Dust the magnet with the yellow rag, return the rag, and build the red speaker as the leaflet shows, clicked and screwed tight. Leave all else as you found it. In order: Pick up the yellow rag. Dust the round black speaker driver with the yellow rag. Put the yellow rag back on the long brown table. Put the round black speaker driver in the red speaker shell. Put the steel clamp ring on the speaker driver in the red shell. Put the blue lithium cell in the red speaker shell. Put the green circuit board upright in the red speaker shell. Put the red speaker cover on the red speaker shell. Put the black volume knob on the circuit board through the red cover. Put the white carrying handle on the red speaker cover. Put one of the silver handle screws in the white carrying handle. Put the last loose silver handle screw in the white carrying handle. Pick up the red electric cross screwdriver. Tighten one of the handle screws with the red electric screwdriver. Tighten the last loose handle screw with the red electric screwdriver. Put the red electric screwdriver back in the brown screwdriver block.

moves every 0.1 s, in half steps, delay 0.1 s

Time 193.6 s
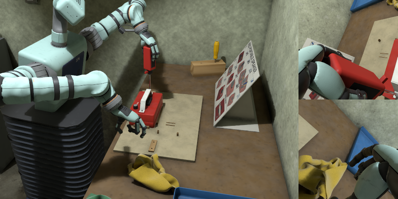C530 R485644451500600500594500467041t513502598i513576599m506536562e393591434 L502621561506600503429502570037t513487605i519438605m505438606e484584651

Lt500480496i500510498m500510497
hold
hold
hold
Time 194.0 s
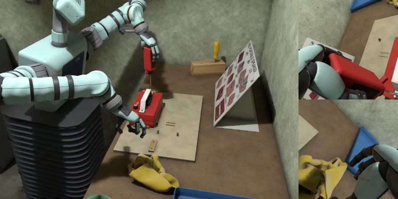C530 R485644451500600500594500467041t513502598i513576599m506536562e393591434 L502621561506600503429503570037t513487605i520438605m506438606e484584651

L498496500
L498500500
L498504502
L497506503
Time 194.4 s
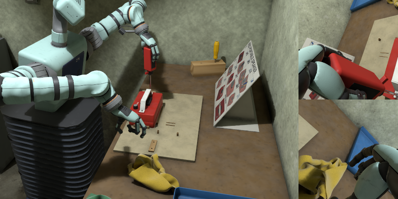C530 R485644451500600500594500467041t513502598i513576599m506536562e393591434 L502621561506600503429502570037t513487605i520438605m506438606e485584651

L498506502
L498494502
hold
hold
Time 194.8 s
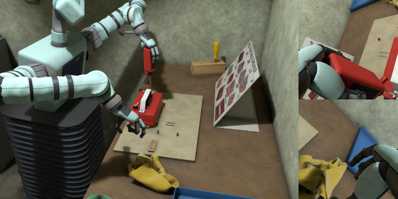C530 R485643451500600500594500467041t513502598i513576599m506536562e393591434 L502622561506600503429503570037t513487605i520438605m506438606e485585651

L498496502
hold
hold
hold
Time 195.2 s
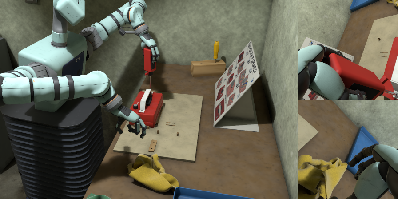C530 R485644451500600500594500467041t513502598i513576599m506536562e393591434 L502622561506600503429503570037t513487605i520438605m506438606e485585651

L500500502
L500504502
L498508502
hold
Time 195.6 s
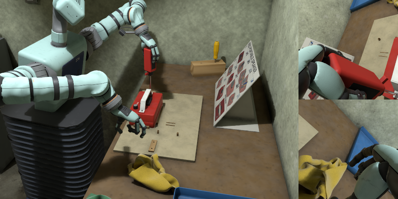C530 R485643451500600500594500467041t513502598i513576599m506536562e393591434 L502622561507600503429503570037t513487605i520438605m506438606e485585651

Lt502480496m499510496
hold
hold
hold
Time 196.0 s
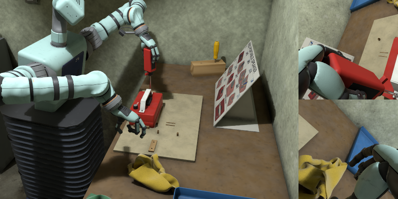C530 R485644451500600500594500467041t513502598i513576599m506536562e393591434 L502623561507600503429503570037t513487605i520438605m506438605e485585651

hold
hold
hold
hold
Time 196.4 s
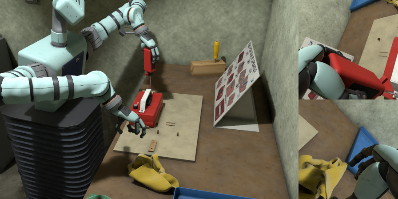C530 R485644451500600500594500467041t513502598i513576599m506536562e393591434 L502623561506600503429503570037t513487605i520438605m506438605e485585651

hold
hold
Lt503474493i498513497m499513496
L499506504t503472493
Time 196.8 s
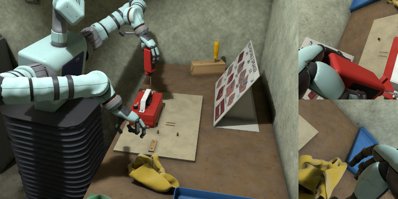C530 R485644451500600500594500467041t513502598i513576599m506536562e393591434 L502623561506600503429503570037t513487605i520438605m505438605e485585651

Li498514497m500514496
hold
hold
hold
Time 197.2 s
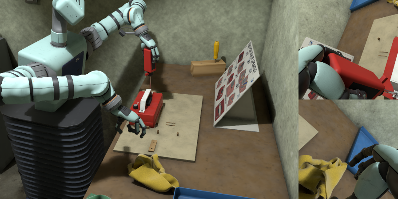C530 R485644451500600500594500467041t513502598i513576599m506536562e393591434 L502623561507600503429503570036t513487605i519438605m506438605e485585651

L498506502
hold
hold
hold
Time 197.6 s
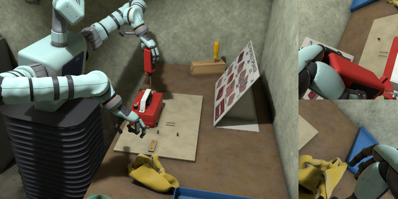C530 R485644451500600500594500467041t513502598i513576599m506536562e393591434 L502623561507600503429503570036t513487605i519438605m506438605e485585651

L500506502
hold
hold
hold
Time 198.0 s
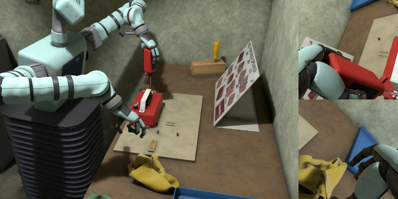C530 R485644451500600500594500467041t513502598i513576599m506536562e393591434 L502623561507600503429503570036t513487605i519438605m506438605e485585651

hold
hold
L500506502
hold
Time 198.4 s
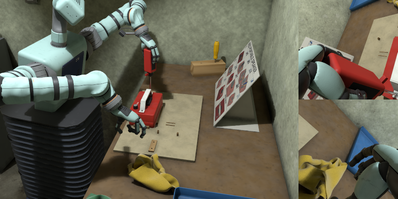C530 R485644451500600500594500467041t513502598i513576599m506536562e393591434 L502623561507600503429503570036t513487605i519438605m506438605e485585651

L497506503
hold
L500506502
hold
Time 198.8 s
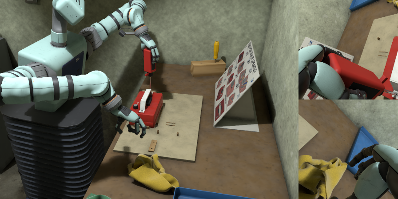C530 R485644451500600500594500467041t513502598i513576599m506536562e393591434 L502623561507600503429503570036t513487605i519438605m506438605e485585651

hold
hold
hold
hold
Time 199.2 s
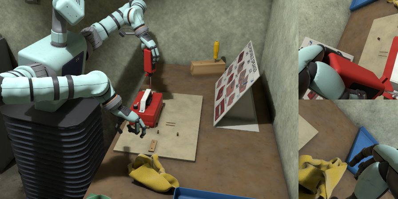C530 R485644451500600500594500467041t513502598i513576599m506536562e393591434 L502624561506600503429503570036t513487605i519438605m506438605e485585651

hold
L498506502
hold
L499506504
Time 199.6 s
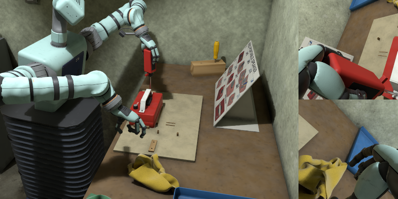C530 R485643451500600500594500467041t513502598i513576599m506536562e393591434 L502624561507600503429503570036t513487605i519438605m506438605e485585651

hold
L500506502
hold
hold
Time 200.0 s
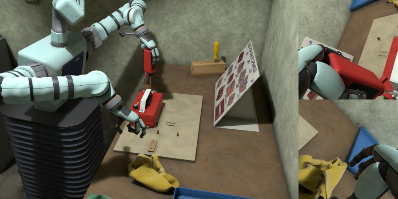C530 R485643451500600500594500467041t513502598i513576599m506536562e393591434 L502624561507600503429503570036t513487605i519438605m506438605e485585651

hold
hold
hold
hold
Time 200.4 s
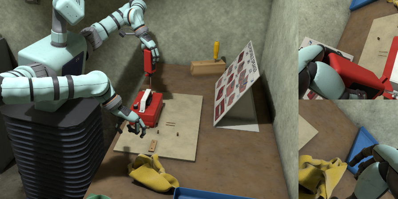C530 R485644451500600500594500467041t513502598i513576599m506536562e393591434 L502624561506600503429503570036t514487605i519438605m506439605e485585651

hold
L498506502t499472492m499513495
hold
hold
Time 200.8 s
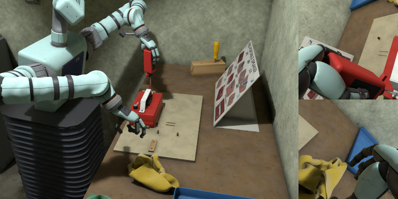C530 R485643451500600500594500467041t513502598i513576599m506536562e393591434 L502624561506600503428503570036t518487605i519438605m505440605e485585651

Lt494472492m500511496
hold
Lt488472493i501514497m500509497
hold
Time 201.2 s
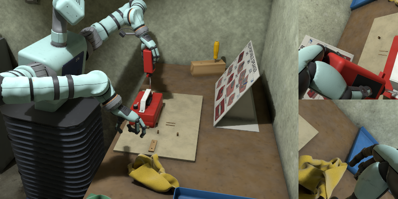C530 R485643451500600500594500467041t513502598i513576599m506536562e393591434 L502624561506600503427502569035t523487604i518438605m505442604e485585651

Lt485472492
hold
L498504500502504498500t483472492m501508497
L500504500502498498500
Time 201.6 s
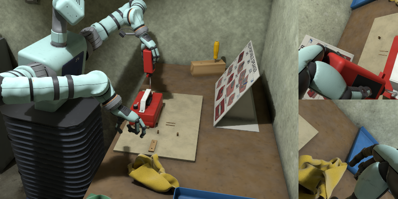C530 R485643451500600500594500467041t513502598i513576599m506536562e393591434 L502624561506600503427502568035t522488604i518438605m504442604e485585651

L500502500500490498500t482471492i502514497
L500502502500488498500
L500500502500486500500
L500500502500486500500
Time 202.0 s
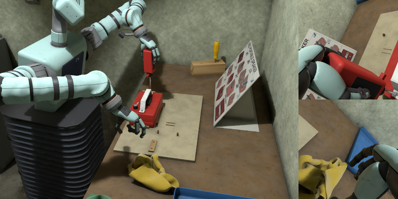C530 R485644451500600500594500467041t513502598i513576599m506536562e393591434 L502624561506600504420502560036t518488605i520438605m505441605e485584649

L500500502500486498500
L500500502500486498500t487471491i500512497
L500500502500486500500
L499500504502486500500
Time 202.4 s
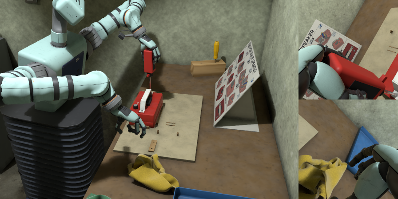C530 R485643451500600500594500467041t513502598i513576599m506536562e393591434 L502624561505600504413503549036t513488604i521438605m506440605e485581646

L499500504502484498500
L499500504500484500500
L499498504500486500500t494473492m500513496
L499498504502484500500
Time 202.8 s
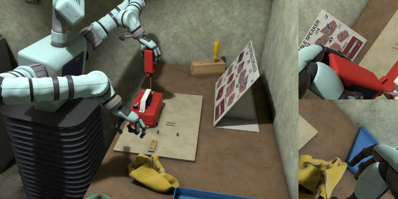C530 R485644451500600500594500467041t513502598i513576599m506536562e393591434 L502624561505600505407503537036t508487604i522438605m506438605e485578643

L498498502502484500500t498474493
L497500503502484500500
L497498503500486500500t501475493m498515495
L497498503502492500500
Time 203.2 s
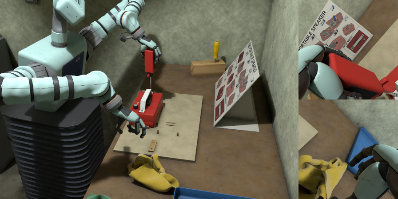C530 R485644451500600500594500467041t513502598i513576599m506536562e393591434 L503624561504600505403503524036t506486604i522439605m508437605e485575640

Lt503475494i497512498
L499498504502500500500
Lt504475494i497512497
L497498503
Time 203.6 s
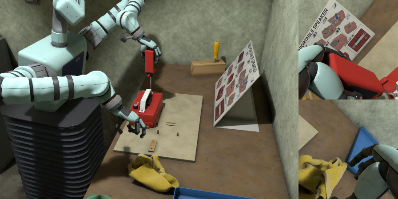C530 R485644451500600500594500467041t513502598i513576599m506536562e393591434 L503624561504600505402503522036t508486604i521438605m507437605e485574639

L498494502t504477495i498511497m498514496
L498490502t504478496m498513496
L498488502t504479496i499510498
L497486503t504479496m499512496
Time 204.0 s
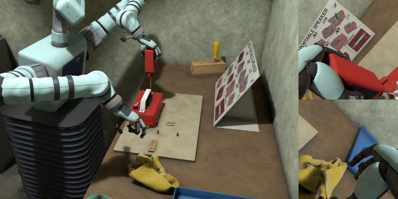C530 R485644451500600500594500467041t513502598i513576599m506536562e393591434 L503623561504600506402503522036t510487604i521438605m506438605e484574639

L497484503t504479496
L498486502t503480496m499511497
L498490500t503480496i498509498
hold
